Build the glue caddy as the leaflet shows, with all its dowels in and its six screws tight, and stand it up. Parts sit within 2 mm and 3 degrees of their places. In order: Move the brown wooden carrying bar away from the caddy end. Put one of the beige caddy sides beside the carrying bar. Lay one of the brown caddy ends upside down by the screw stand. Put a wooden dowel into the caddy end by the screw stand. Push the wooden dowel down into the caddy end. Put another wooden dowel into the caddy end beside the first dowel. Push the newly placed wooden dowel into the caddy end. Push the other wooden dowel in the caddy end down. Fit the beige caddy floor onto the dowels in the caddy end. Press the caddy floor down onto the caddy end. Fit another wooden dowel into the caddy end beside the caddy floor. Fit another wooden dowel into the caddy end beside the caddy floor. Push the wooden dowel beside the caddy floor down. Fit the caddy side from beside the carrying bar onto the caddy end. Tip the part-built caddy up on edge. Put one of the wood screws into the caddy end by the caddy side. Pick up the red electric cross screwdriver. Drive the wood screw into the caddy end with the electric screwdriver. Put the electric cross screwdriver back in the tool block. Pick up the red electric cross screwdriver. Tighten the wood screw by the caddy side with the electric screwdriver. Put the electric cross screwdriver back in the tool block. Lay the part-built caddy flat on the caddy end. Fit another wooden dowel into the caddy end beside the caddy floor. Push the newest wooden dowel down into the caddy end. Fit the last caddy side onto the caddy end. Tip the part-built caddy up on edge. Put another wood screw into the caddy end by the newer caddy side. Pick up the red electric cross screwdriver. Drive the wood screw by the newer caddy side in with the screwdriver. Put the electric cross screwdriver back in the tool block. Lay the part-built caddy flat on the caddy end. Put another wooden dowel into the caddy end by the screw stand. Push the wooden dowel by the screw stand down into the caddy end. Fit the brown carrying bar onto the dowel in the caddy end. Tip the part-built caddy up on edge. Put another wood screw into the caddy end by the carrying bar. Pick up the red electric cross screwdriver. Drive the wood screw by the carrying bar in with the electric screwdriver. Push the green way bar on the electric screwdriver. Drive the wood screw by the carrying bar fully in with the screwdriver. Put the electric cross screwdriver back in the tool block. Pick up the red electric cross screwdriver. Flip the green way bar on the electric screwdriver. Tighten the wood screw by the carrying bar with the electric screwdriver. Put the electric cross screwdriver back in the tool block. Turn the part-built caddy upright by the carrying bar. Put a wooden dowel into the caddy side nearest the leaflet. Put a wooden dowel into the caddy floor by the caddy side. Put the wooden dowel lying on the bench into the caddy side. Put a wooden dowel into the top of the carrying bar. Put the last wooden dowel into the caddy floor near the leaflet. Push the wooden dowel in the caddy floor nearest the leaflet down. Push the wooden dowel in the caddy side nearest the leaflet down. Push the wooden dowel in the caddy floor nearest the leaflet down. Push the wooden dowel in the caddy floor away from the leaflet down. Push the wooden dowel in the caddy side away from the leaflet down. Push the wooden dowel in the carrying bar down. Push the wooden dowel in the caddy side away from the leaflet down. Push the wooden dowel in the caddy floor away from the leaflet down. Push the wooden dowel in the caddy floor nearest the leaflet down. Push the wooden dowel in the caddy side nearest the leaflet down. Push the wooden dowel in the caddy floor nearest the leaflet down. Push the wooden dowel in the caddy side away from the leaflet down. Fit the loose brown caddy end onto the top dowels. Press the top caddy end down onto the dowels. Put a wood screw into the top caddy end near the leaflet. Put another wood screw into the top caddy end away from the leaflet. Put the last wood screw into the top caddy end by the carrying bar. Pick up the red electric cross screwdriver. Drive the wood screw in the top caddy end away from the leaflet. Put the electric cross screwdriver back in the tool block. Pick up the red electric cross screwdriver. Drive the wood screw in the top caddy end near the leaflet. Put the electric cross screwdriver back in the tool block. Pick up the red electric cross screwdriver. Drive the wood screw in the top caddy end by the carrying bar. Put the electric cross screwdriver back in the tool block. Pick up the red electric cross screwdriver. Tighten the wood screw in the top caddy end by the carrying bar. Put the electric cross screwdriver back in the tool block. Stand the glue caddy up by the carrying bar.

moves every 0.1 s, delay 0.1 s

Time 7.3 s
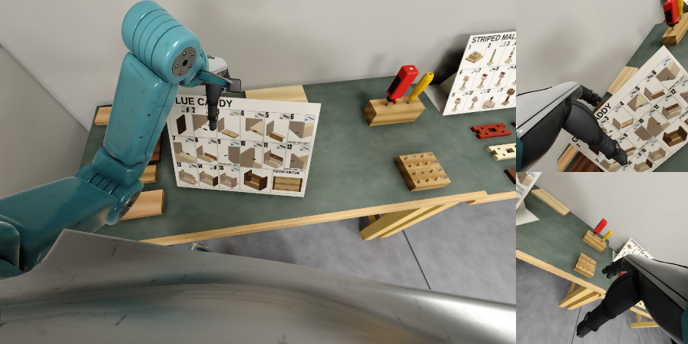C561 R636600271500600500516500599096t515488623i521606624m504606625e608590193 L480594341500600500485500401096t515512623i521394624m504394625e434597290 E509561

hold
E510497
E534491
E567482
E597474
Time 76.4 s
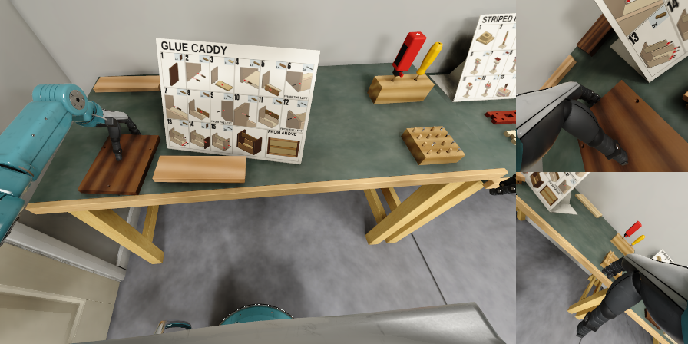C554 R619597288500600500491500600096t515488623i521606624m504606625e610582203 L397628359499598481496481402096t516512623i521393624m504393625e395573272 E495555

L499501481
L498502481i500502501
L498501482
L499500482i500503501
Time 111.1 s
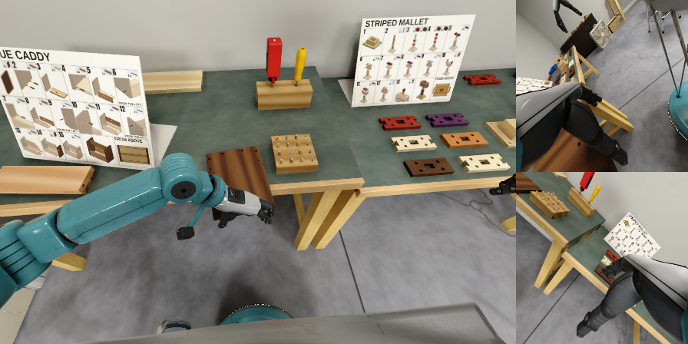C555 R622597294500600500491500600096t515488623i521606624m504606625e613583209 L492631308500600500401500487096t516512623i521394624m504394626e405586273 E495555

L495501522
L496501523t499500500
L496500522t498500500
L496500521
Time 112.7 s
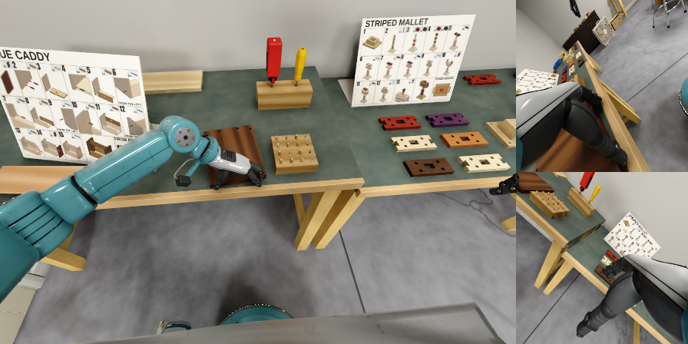C555 R622597294500600500491500600096t515488623i521606624m504606625e613583209 L486631334500600500401500487096t515512623i521394624m504393625e412581282 E495555

L500500499
L501495494
L502490489500499500500
L498485487500495500500t501500500m501500500
L493482488499490500500
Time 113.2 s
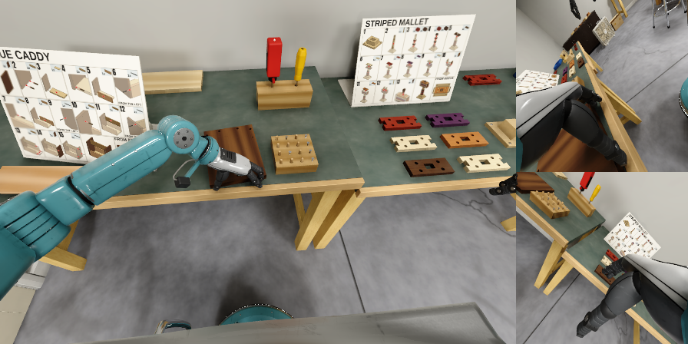C555 R621597290500600500492500600096t515488623i521606624m504606625e611583206 L486629328500600501401500486096t514512623i521394624m503394626e408581278 E495555

L489481490499487500500
L487482491500487500500
L487482492500487500500
L488482493500486500500
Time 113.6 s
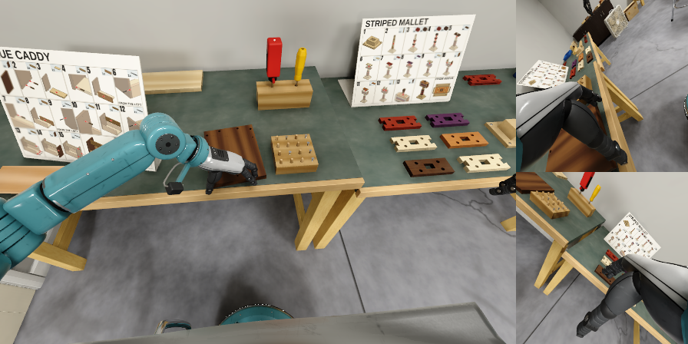C555 R622597294500600500491500600096t515488623i521606624m504606625e613583209 L482621327500600500405500470096t515512623i521394624m504394626e403579277 E495555

L489482493500486500500
L489483493499487500500
L490486494499489500500
L491489495500491500500
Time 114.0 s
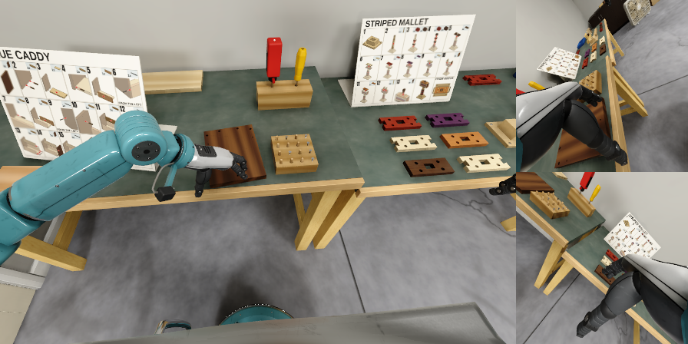C555 R622597294500600500491500600096t515488623i521606624m504606625e613583209 L477613323500600500414500449096t515512623i521394624m504394626e396577273 E495555

L493492496500494500500
L495494497500496500500
hold
hold
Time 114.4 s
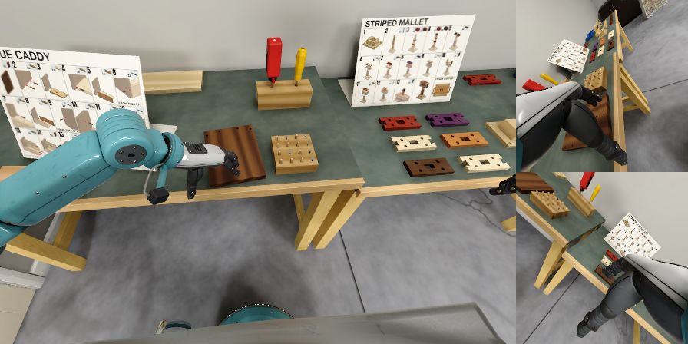C555 R622597294500600500491500600096t515488623i521606624m504606625e613583209 L474609322501600500419501442096t515512623i521394624m504394626e394577272 E495555

hold
R500497500 L500497500
R500490500e501491499 L499490500e502491499
R500482500e502482498 L499482500e504485496
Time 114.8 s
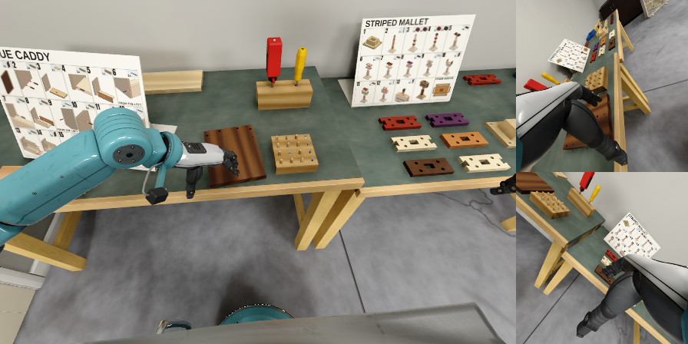C555 R622595294500600500492500600096t515488623i521606624m504606625e613581210 L474607322500600500419500442096t515512623i521394624m504394626e394575271 E495555

R500477499e503478498 L500477499e506482495
R500478499e503478499 L500477499e506483496
R500481501e502480499 L501481501e506484495
R500488501e500485499 L500488501e505489495
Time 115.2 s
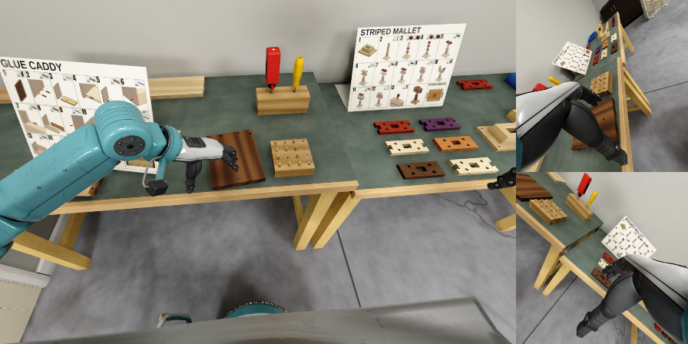C555 R624593297500600500492500600096t515488623i521606624m504606625e616579212 L476605325500600500418501442096t515512623i521394624m504394626e398575273 E495555

Le503497497
L500501500
hold
hold
